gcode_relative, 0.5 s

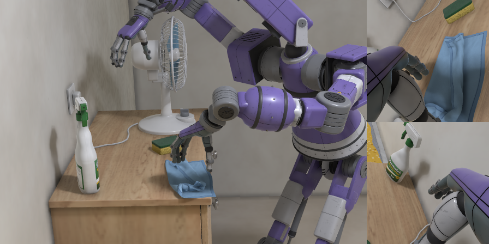R 518 -306 1252, 0 0 -100, 100 0 0, 96, tips 15 -12 123, 21 106 124, 4 106 125, -13 107 122. L 607 54 1030, 8 -3 -100, -10 99 -3, 87, tips 15 4 124, 21 -98 125, 4 -98 125, -13 -98 122. Camera 1671 1202 1693, -63 -70 -33, -73 68 -4

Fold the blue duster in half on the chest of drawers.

T2 G91 G1 X-0.9 Y-10.4 Z3.8 A-3.3 B2.0 C18.8 S87.5
